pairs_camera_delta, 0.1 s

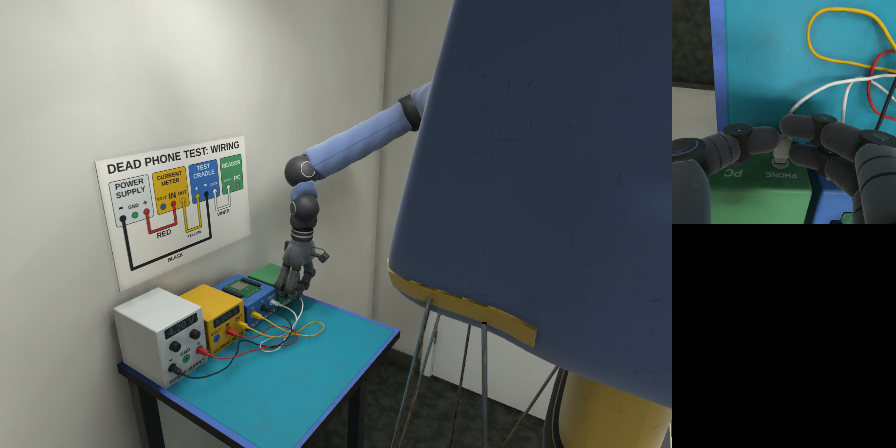R -115 203 1181, -12 93 34, -49 24 -84, 4, tips 0 -16 159, 15 6 158, -15 16 161. Camera 660, 1 -93 -35

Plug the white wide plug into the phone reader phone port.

position x=-2 y=+0 z=+1 grip=-4 thumb thumb_x=+0 thumb_y=+10 thumb_z=-6 index index_x=+0 index_y=-4 index_z=-1 middle middle_x=+0 middle_y=-11 middle_z=-5
